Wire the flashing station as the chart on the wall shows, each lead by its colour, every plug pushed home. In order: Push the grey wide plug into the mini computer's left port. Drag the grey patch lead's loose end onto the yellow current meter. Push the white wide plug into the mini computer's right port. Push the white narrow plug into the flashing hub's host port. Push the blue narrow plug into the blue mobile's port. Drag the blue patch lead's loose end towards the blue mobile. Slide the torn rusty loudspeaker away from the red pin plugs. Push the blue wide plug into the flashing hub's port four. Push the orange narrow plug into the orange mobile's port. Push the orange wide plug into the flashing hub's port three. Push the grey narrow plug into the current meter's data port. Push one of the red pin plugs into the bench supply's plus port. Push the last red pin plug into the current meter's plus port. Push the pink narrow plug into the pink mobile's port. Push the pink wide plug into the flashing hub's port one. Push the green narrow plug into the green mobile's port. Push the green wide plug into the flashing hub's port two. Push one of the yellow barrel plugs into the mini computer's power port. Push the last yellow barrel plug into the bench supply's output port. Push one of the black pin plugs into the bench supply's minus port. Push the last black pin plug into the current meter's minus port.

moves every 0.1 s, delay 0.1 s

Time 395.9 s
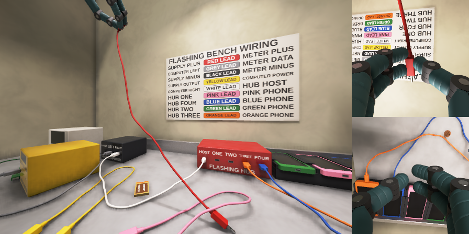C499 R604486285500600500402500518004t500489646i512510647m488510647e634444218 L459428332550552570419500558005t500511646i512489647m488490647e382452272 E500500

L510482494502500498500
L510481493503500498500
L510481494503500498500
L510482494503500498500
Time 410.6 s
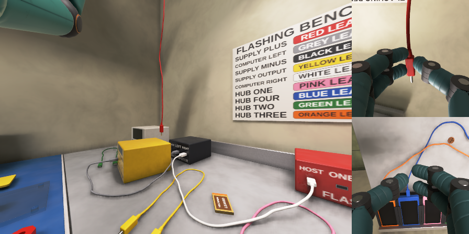C500 R619490215500600500431500572004t500489646i512510647m488510647e603447143 L488376354585521549450500587005t500511646i512490647m488490647e424437326 E536500

hold
hold
hold
hold
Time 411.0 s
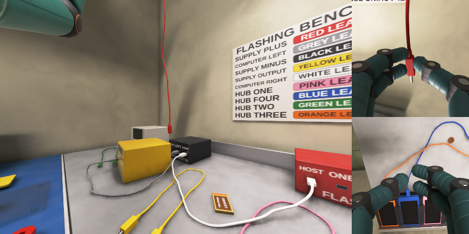C500 R619490215500600500431500572004t500489646i512510647m488510647e603447143 L488376354585521549450500587005t500511646i512490647m488490647e424437326 E536500

hold
hold
hold
hold
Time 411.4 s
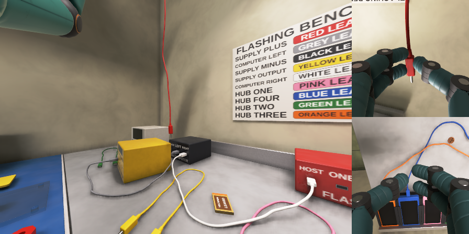C500 R619490215500600500431500572004t500489646i512510647m488510647e603447143 L488376354585521549450500587005t500511646i512490647m488490647e424437326 E536500

hold
hold
hold
hold
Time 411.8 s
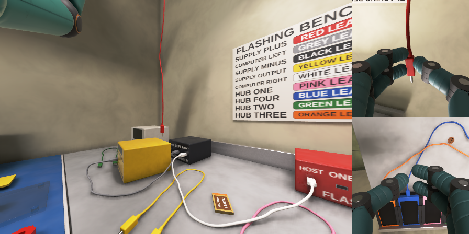C500 R619490215500600500431500572004t500489646i512510647m488510647e603447143 L488376354585521549450500587005t500511646i512490647m488490647e424437326 E536500

hold
hold
hold
hold
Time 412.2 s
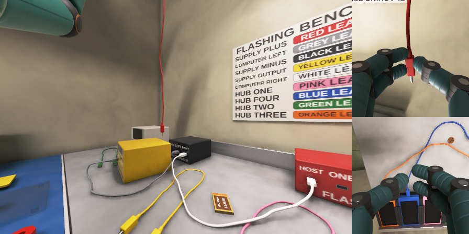C500 R619490215500600500431500572004t500489646i512510647m488510647e603447143 L488376354585521549450500587005t500511646i512490647m488490647e424437326 E536500

hold
hold
hold
hold
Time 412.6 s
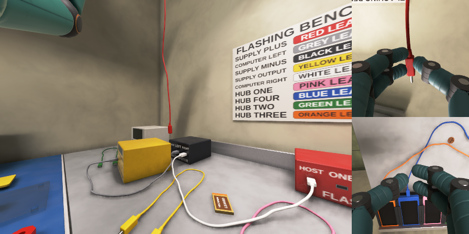C500 R619490215500600500431500572004t500489646i512510647m488510647e603447143 L488376354585521549450500587005t500511646i512490647m488490647e424437326 E536500

hold
hold
hold
hold
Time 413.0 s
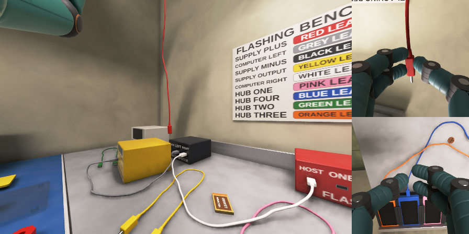C500 R619490215500600500431500572004t500489646i512510647m488510647e603447143 L488376354585521549450500587005t500511646i512490647m488490647e424437326 E536500

hold
hold
hold
hold
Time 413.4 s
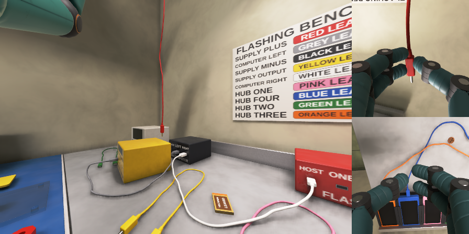C500 R619490215500600500431500572004t500489646i512510647m488510647e603447143 L488376354585521549450500587005t500511646i512490647m488490647e424437326 E536500

hold
hold
hold
hold
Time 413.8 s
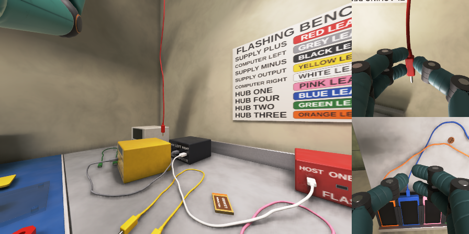C500 R619490215500600500431500572004t500489646i512510647m488510647e603447143 L488376354585521549450500587005t500511646i512490647m488490647e424437326 E536500

hold
hold
hold
hold
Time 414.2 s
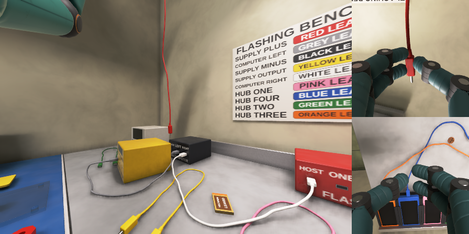C500 R619490215500600500431500572004t500489646i512510647m488510647e603447143 L488376354585521549450500587005t500511646i512490647m488490647e424437326 E536500

hold
hold
hold
hold
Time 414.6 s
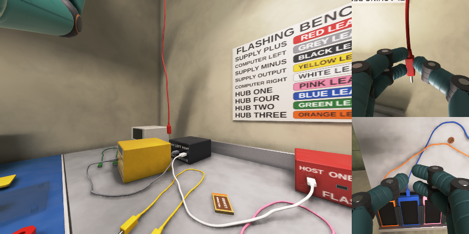C500 R619490215500600500431500572004t500489646i512510647m488510647e603447143 L488376354585521549450500587005t500511646i512490647m488490647e424437326 E536500

hold
hold
hold
hold
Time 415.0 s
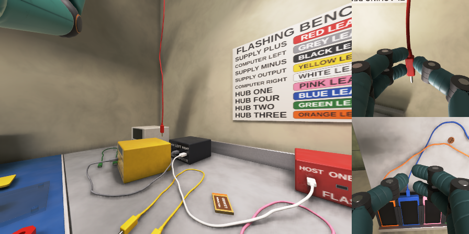C500 R619490215500600500431500572004t500489646i512510647m488510647e603447143 L488376354585521549450500587005t500511646i512490647m488490647e424437326 E536500

hold
hold
hold
hold
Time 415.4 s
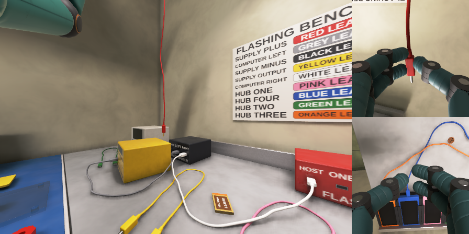C500 R619490215500600500431500572004t500489646i512510647m488510647e603447143 L488376354585521549450500587005t500511646i512490647m488490647e424437326 E536500

hold
hold
hold
hold
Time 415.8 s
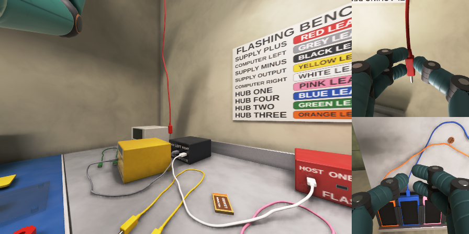C500 R619490215500600500431500572004t500489646i512510647m488510647e603447143 L488376354585521549450500587005t500511646i512490647m488490647e424437326 E536500

hold
hold
hold
hold
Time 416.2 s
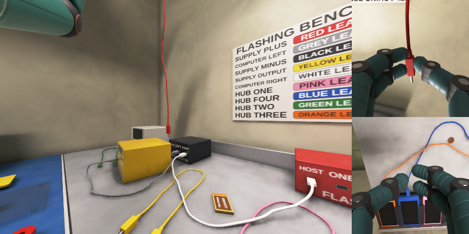C500 R619490215500600500431500572004t500489646i512510647m488510647e603447143 L488376354585521549450500587005t500511646i512490647m488490647e424437326 E536500

hold
hold
hold
hold
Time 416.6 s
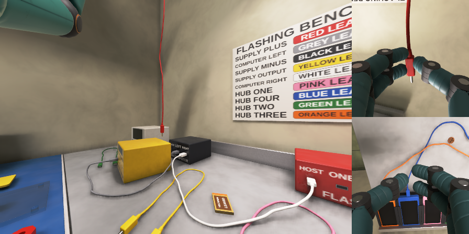C500 R619490215500600500431500572004t500489646i512510647m488510647e603447143 L488376354585521549450500587005t500511646i512490647m488490647e424437326 E536500

hold
hold
hold
hold
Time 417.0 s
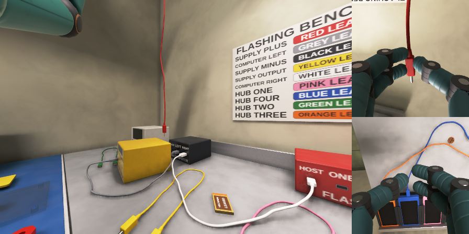C500 R619490215500600500431500572004t500489646i512510647m488510647e603447143 L488376354585521549450500587005t500511646i512490647m488490647e424437326 E536500

hold
L499500501
L497501502
L495503504500500501500
